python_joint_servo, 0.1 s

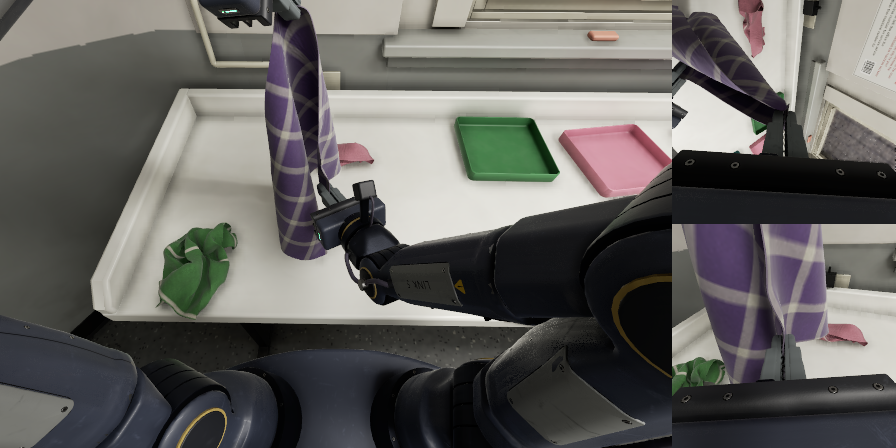R joints 104 -26 141 142 -164 46 172, 416 20 236, 87 42 -26, 44 -90 0, 2. L joints -23 6 21 74 -27 70 117, 455 56 519, 63 -31 -71, 73 -7 68, 2. Torso joints 529. Base. Head 0 56. Camera 43 1 681, 56 0 -83, 0 -100 0
right.servo_j([1.818, -0.457, 2.464, 2.472, -2.855, 0.796, 2.998])
right.gripper.move(0.002)
left.servo_j([-0.401, 0.101, 0.374, 1.289, -0.479, 1.229, 2.050])
left.gripper.move(0.002)
torso.move(0.529)
base.move(0.000, 0.000, 0.000)
head.move(0.001, 0.979)

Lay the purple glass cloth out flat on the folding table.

right.servo_j([1.781, -0.421, 2.427, 2.452, -2.800, 0.734, 2.937])
right.gripper.move(0.000)
left.servo_j([-0.401, 0.101, 0.374, 1.289, -0.479, 1.229, 2.051])
left.gripper.move(0.000)
head.move(0.000, 0.979)
